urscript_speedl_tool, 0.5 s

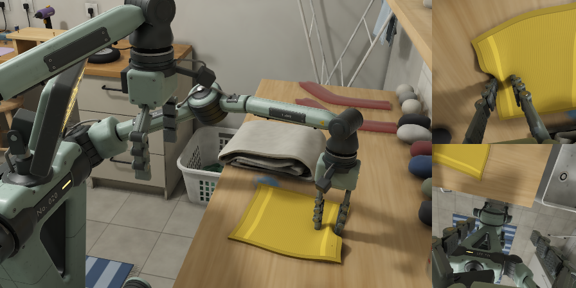R -89 361 621, 0 100 0, -23 0 -97, 116. L 263 606 768, 0 100 0, -92 0 39, 30. Camera 629, 1 47 88, 100 -2 0

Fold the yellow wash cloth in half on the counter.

speedl(in_tool([0.000, 0.000, 0.000, 0.00, 0.00, 0.00]), a=5) # right
rq_move(0) # right
speedl(in_tool([0.000, 0.001, 0.000, 0.00, 0.00, 0.01]), a=5) # left
rq_move(239) # left
